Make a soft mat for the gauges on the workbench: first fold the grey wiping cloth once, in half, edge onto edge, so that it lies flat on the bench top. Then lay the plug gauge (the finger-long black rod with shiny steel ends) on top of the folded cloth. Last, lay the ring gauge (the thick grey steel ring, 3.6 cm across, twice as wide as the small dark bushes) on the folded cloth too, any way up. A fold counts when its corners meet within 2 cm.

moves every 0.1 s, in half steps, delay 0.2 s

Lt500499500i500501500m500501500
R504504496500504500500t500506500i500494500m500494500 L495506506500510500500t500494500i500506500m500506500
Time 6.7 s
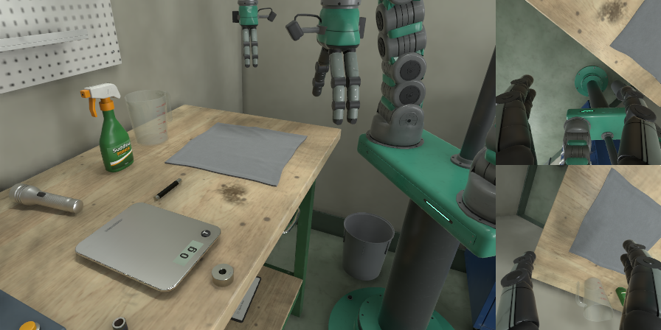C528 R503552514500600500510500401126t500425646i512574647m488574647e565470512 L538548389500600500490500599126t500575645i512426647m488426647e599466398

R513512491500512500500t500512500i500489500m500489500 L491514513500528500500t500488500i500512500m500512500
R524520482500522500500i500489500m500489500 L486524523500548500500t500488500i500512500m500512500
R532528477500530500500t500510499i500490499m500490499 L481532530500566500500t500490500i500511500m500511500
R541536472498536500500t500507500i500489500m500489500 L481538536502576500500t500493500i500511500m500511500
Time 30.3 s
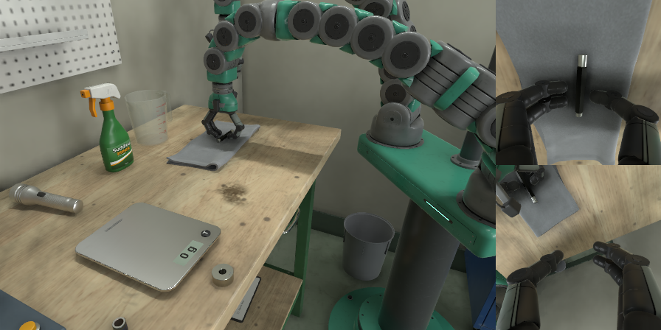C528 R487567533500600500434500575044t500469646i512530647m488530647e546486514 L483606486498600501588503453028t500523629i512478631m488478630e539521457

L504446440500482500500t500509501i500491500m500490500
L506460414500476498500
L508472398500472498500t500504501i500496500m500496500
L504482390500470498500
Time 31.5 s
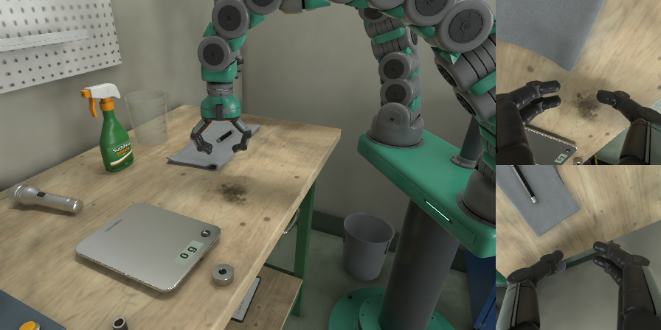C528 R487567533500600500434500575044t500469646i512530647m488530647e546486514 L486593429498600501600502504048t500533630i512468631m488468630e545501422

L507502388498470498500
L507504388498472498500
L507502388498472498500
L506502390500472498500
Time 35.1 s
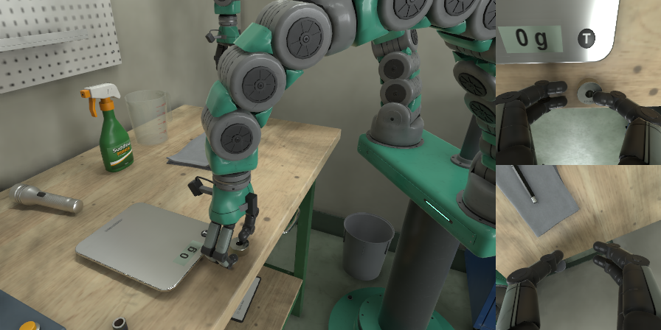C528 R487567533500600500434500575044t500469646i512530647m488530647e546486514 L495608360500600502551498586031t500527625i512479631m488479630e548507373

Li500505500m500505500
Li500505500m500505500
Li500505500m500505500
Li500505500m500505500
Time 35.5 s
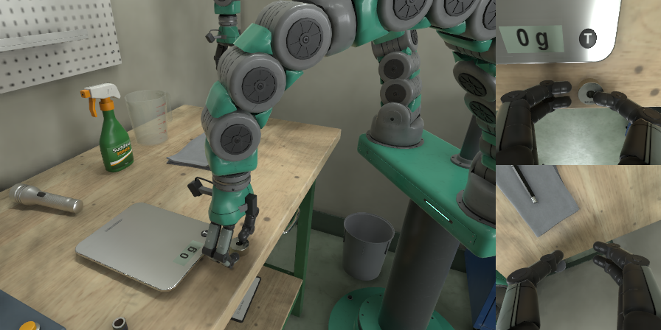C528 R487567533500600500434500575044t500469646i512530647m488530647e546486514 L495608360500600502551499586026t500528624i512485631m488485630e548507373

Li500505500m500505500
Li500505500m500505500
Li500505500m500505500
Li500505500m500505500
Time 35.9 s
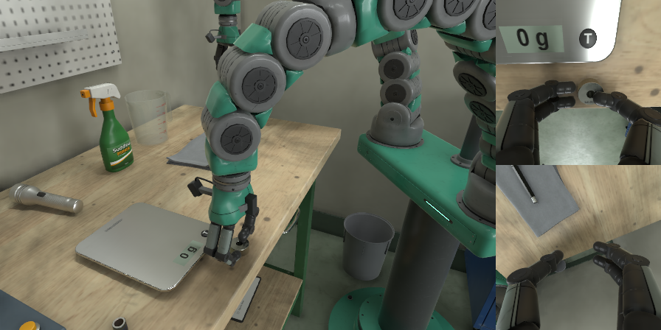C528 R487567533500600500434500575044t500469646i512530647m488530647e546486514 L495608360500600502551499586021t500528624i512490631m488490630e548507373

Lt500497505i500501500m500501500
Lt500494504i500502499m500502499
Lt500491503i500504498m500503498
Lt500490502i500506497m500505497
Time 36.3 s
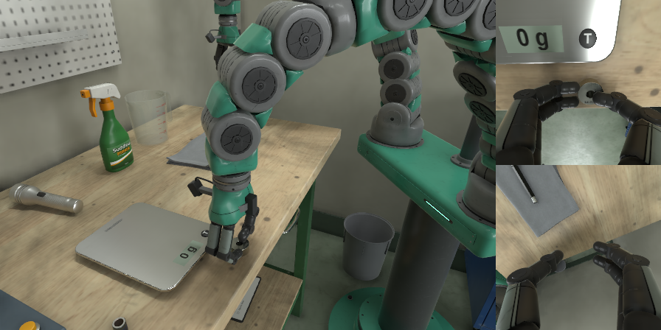C528 R487567533500600500434500575044t500469646i512530647m488530647e546486514 L495608360500600502551499586016t500527625i512494631m488494631e548507373

hold
Lt500495503i500506497m500505498
Li500506497m500505498
Lm500506498
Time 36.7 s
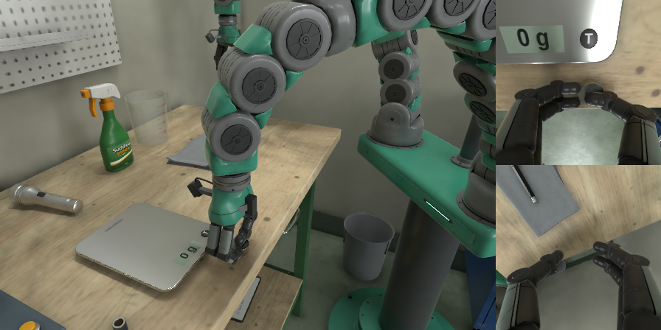C528 R487567533500600500434500575044t500469646i512530647m488530647e546486514 L495608360500600501551499586003t500516623i512496630m488496629e548507373

Lt500498503i500507497
L504512500
L504506500
L504496502t500499503i500506497
L502486502t500502503i500500498m500499499
L502480502t500500504i500494501m500494502
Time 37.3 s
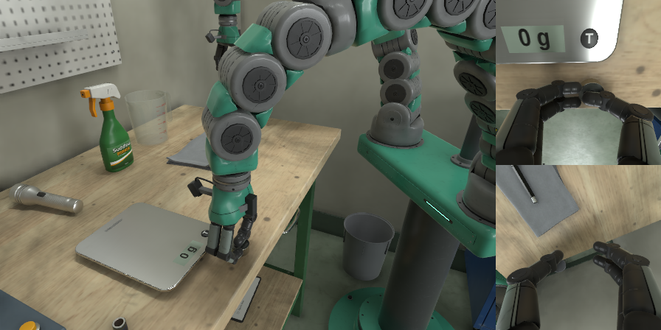C528 R487567533500600500434500575044t500469646i512530647m488530647e546486514 L495608360500600501551500586000t500513624i512498630m488498630e548506373

L503486506498500500500t500505503i500483502m500484502
L507494515t500510503i500479503m500481502
L508498517t500515501i500478501m500478501
L508498517t500516502i500481501m500480501
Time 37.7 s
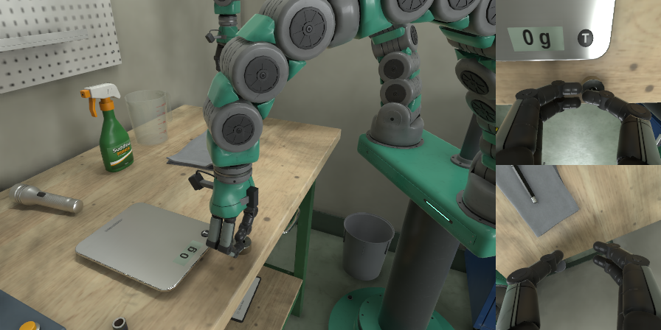C528 R487567533500600500434500575044t500469646i512530647m488530647e546486514 L496605361500600500551500586003t500514628i512494629m488494630e550504375

Lt500511501
Li500493500
hold
L500500500
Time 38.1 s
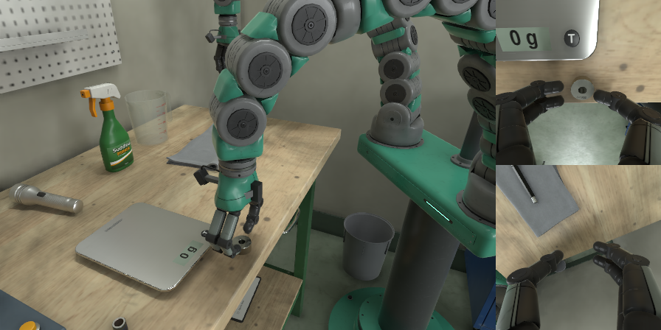C528 R487567533500600500434500575044t500469646i512530647m488530647e546486514 L497605364500600499551501586045t500532630i512470631m488470631e551503377

Lt500500499
hold
L500500502
L502500504
L505502509500500498500
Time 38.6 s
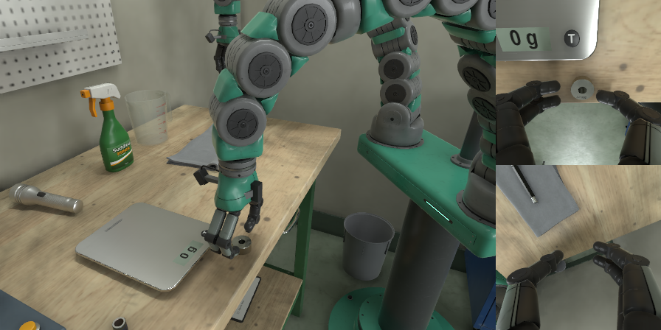C528 R487567533500600500434500575044t500469646i512530647m488530647e546486514 L497605364500600500551500586048t500533630i512468631m488468631e551503377

L503508506
L502518502
L500524500
L500524500
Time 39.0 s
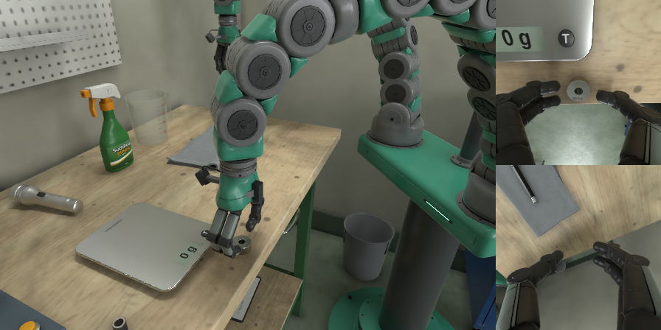C528 R487567533500600500434500575044t500469646i512530647m488530647e546486514 L498607365501600500551500586048t500533629i512468631m488468631e550504378

L500514500
hold
Lt500498500i500503500m500502500
Lt500496500i500505500m500505500
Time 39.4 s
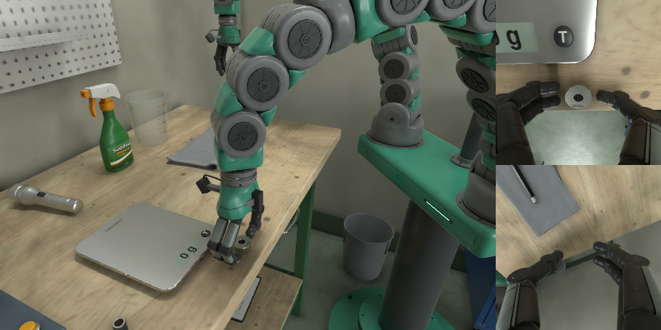C528 R487567533500600500434500575044t500469646i512530647m488530647e546486514 L498610365501600500551500586048t500533629i512468631m488468631e549506377

Li500505500
Lt500494500i500505500m500505500
Lt500495500i500505500m500505500
Lt500496500i500505500m500505500
Lt500497500i500505500m500505500
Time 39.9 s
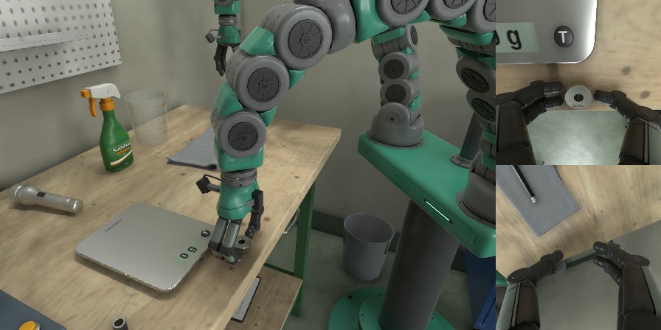C528 R487567533500600500434500575044t500469646i512530647m488530647e546486514 L498610365501600500551500586039t500529630i512473631m488473631e549506377

Lt500503500i500505500m500505500
Li500502500m500500499
Lt500499499i500501499m500502499
Lt500494498i500503498m500503498
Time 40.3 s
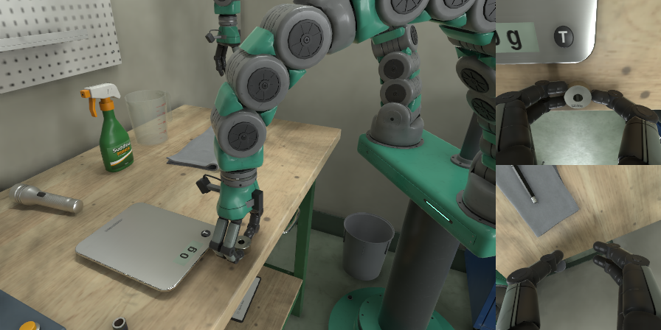C528 R487567533500600500434500575044t500469646i512530647m488530647e546486514 L498610365501600500551500586031t500526630i512478631m488477631e549506377

Lt500492497i500505497m500505498
Lm500505498
Lt500493498i500506498m500507498
Lt500493498
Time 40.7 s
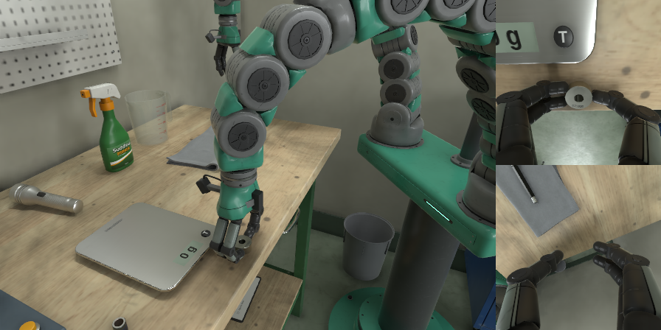C528 R487567533500600500434500575044t500469646i512530647m488530647e546486514 L498610365501600500551500586029t500525629i512480630m488479630e549506377

Li500506498
hold
L500498500
L500486504500502500500
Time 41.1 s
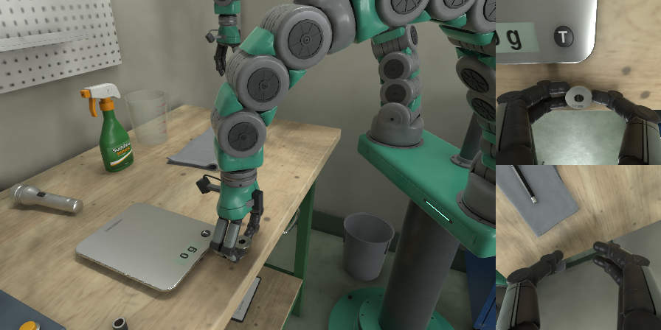C528 R487567533500600500434500575044t500469646i512530647m488530647e546486514 L498610365501600500551500586028t500525629i512480630m488479630e549506377

L497472510500504500500
L491456527500506500500
L485444549500510500500
L479440570500514500500
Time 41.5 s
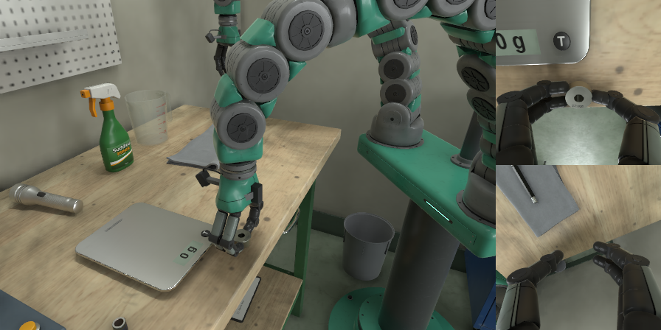C528 R487567533500600500434500575044t500469646i512530647m488530647e546486514 L497606367501600500553500585028t500525629i512480630m488479630e550504378

L476448588500518500500
L475466600500518498500
L472482606500516500500
L468494605502516500500
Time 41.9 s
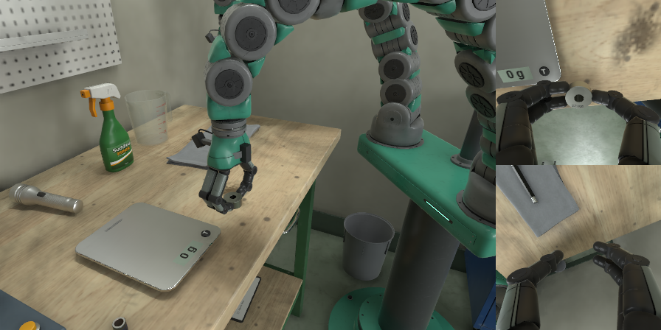C528 R487567533500600500434500575044t500469646i512530647m488530647e546486514 L492594386501600499563500577028t500525629i512480630m488479630e549498393

L470502606502516500500
L472506608500516500500
L472504608500516500500
L470500608502516500500
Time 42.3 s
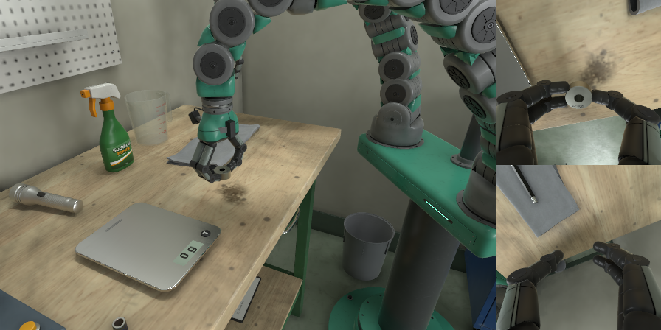C528 R487567533500600500434500575044t500469646i512530647m488530647e546486514 L487593406501600499571500571028t500525629i512480630m488479630e546500404

L470502608502516500500
L470504608502516500500
L472504608502516500500
L470502606500516502500
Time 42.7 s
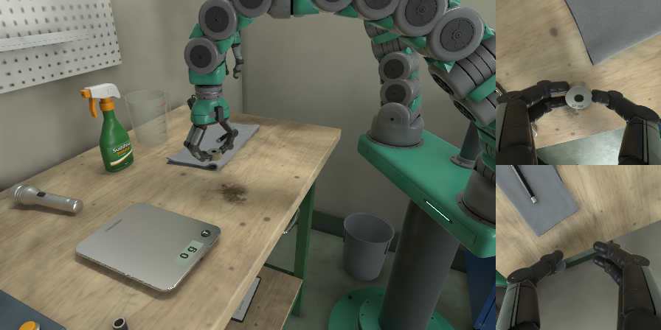C528 R487567533500600500434500575044t500469646i512530647m488530647e546486514 L480594429501600499579500561028t500525629i512480630m488479630e540505419

L474510602500514502500
L475524590502510502500
L481540575e477548548
L488552547e483542537
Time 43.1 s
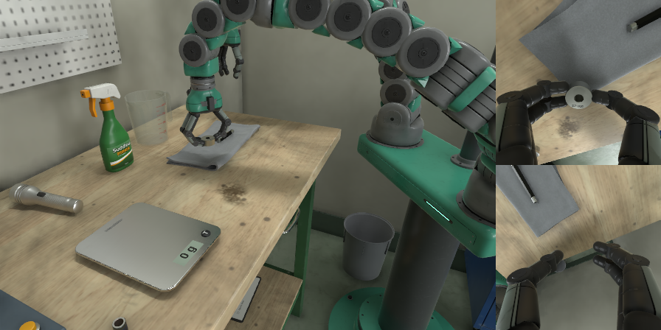C528 R487567533500600500434500575044t500469646i512530647m488530647e546486514 L474595451501600499585500553028t500525629i512480630m488479630e534514433

L492548525
L497540508
L502528502t500495498i500504499m500505498
R500500500 L500514500t500498499i500502499m500502499
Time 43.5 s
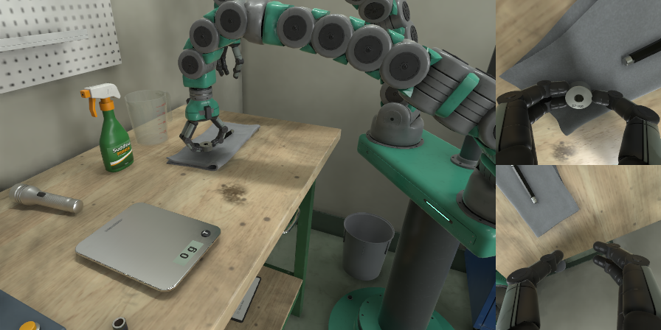C528 R487567533500600500434500575044t500469646i512530647m488530647e546486514 L472605461501600499586500552028t500525629i512480630m488479630e530523441

L500506500t500501500i500499500m500499500
Lt500501500
Lt500502500i500498500m500498500
Lt500503500i500497500m500497500
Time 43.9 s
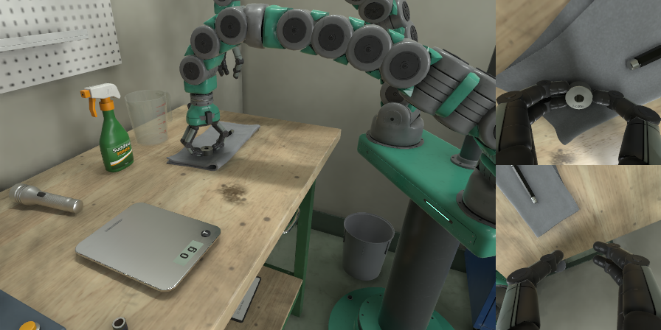C528 R487567533500600500434500575044t500469646i512530647m488530647e546486514 L472608461500600500586500552030t500526629i512480630m488478631e530524441

Lt500506500i500493500m500493500
Lt500506500i500491500m500492500
Lt500503500m500494500
hold
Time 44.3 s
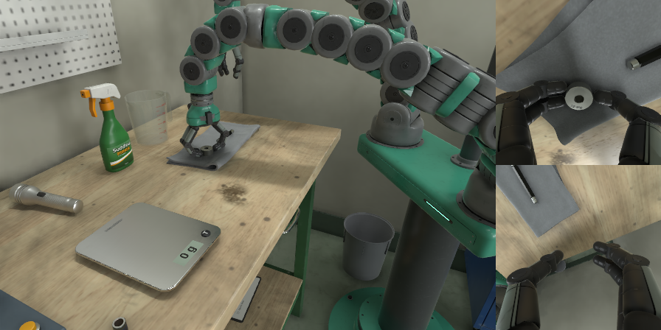C528 R487567533500600500434500575044t500469646i512530647m488530647e546486514 L472608461500600500586500552041t500531629i512474630m488473631e530524441

L500496500
L500478500
L500456500t500500501i500502499m500502499
L498430500502500502500t500497500i500504499m500504499
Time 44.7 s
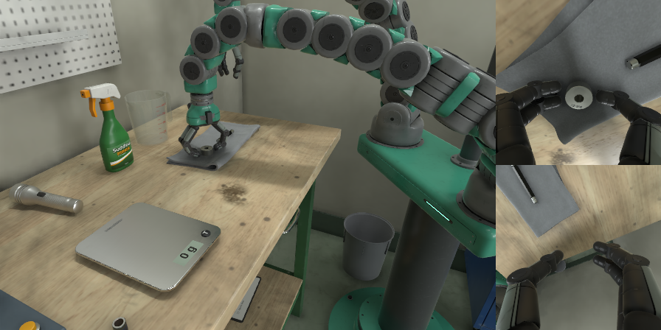C528 R487567533500600500434500575044t500469646i512530647m488530647e546486514 L472606461500600500586500552045t500532629i512470630m488470631e530524441

L500410500t500499500i500499500m500499500
L500402500500500504500i500498501m500498501
L500410502t500501500
L500426502500500502500m500499500
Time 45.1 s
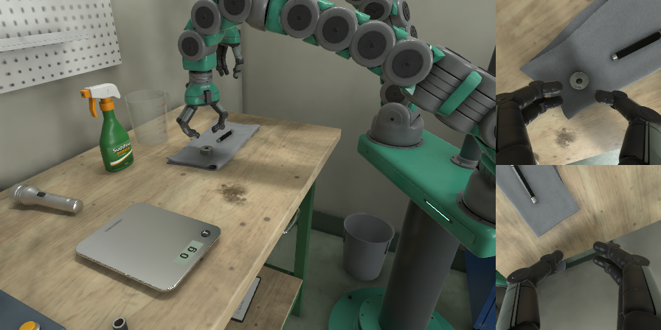C528 R487567533500600500434500575044t500469646i512530647m488530647e546486514 L472591461499600501586501552042t500531630i512471630m488471630e532518440

L500450500
L498474500
hold
hold
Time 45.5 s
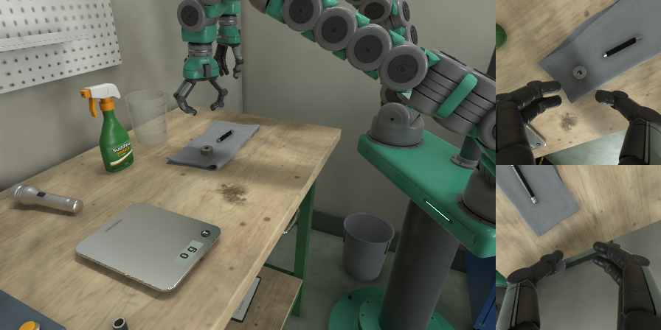C528 R487567533500600500434500575044t500469646i512530647m488530647e546486514 L472577461497600500586502552045t500531630i512469631m488469630e532516440

hold
hold
hold
hold
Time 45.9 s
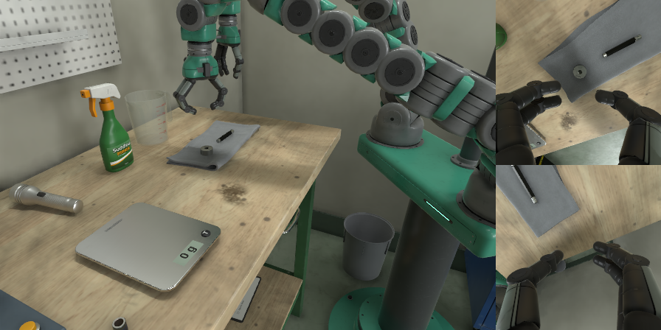C528 R487567533500600500434500575044t500469646i512530647m488530647e546486514 L472577461497600500586502552045t500531630i512469631m488469630e532516440

hold
hold
hold
hold
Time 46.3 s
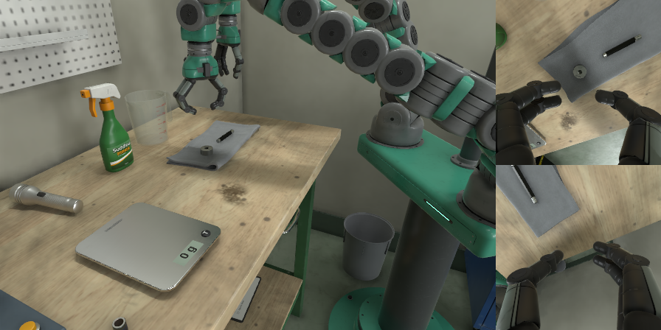C528 R487567533500600500434500575044t500469646i512530647m488530647e546486514 L472577461497600500586502552045t500531630i512469631m488469630e532516440

hold
hold
hold
hold
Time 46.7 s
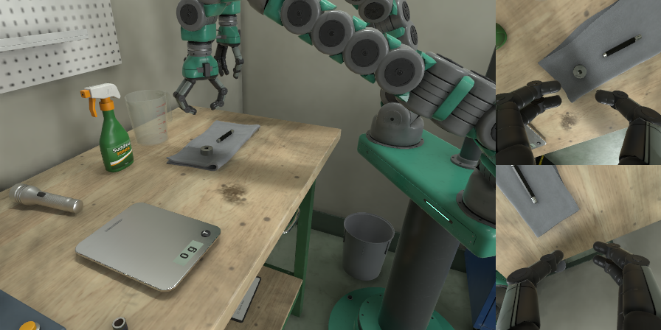C528 R487567533500600500434500575044t500469646i512530647m488530647e546486514 L472577461497600500586502552045t500531630i512469631m488469630e532516440

done
